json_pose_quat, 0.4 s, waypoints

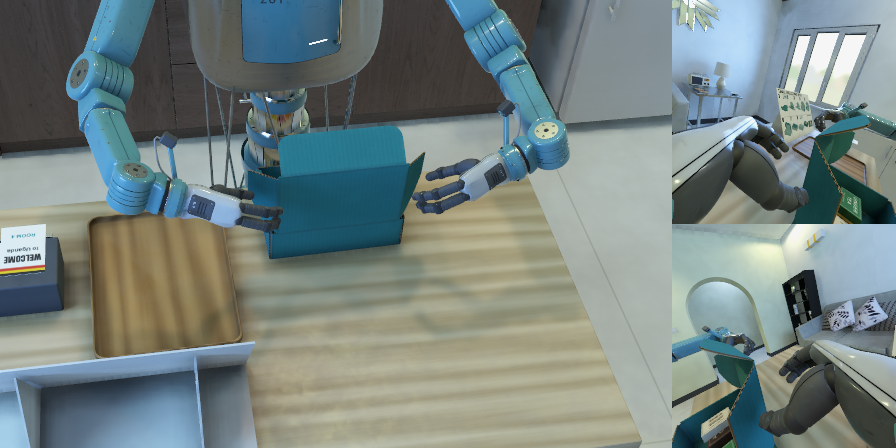R 554 -141 983, -37 79 -50, 86 49 15, 57, tips 15 11 124, 21 83 126, 4 83 125. L 567 148 983, -42 -76 -49, -82 55 -14, 57, tips 15 -11 124, 21 -83 125, 4 -82 125. Base. Camera 1735 -355 2222, -66 19 -73, 23 97 5
{"right": {"position": [0.554, -0.141, 0.983], "rotation": [0.398, -0.400, -0.767, -0.305], "gripper": 0.057, "thumb": [0.015, 0.011, 0.124], "index": [0.021, 0.083, 0.126], "middle": [0.004, 0.083, 0.125]}, "left": {"position": [0.567, 0.148, 0.983], "rotation": [0.411, 0.374, -0.779, 0.290], "gripper": 0.057, "thumb": [0.015, -0.011, 0.124], "index": [0.021, -0.083, 0.125], "middle": [0.004, -0.082, 0.125]}, "base": [0.000, 0.000, 0.000]}

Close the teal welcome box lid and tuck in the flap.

{"right": {"position": [0.549, -0.131, 0.985], "thumb": [0.016, 0.011, 0.124], "middle": [0.004, 0.083, 0.126]}, "left": {"position": [0.559, 0.142, 0.983], "rotation": [0.404, 0.365, -0.785, 0.297], "gripper": 0.056, "middle": [0.004, -0.083, 0.125]}}
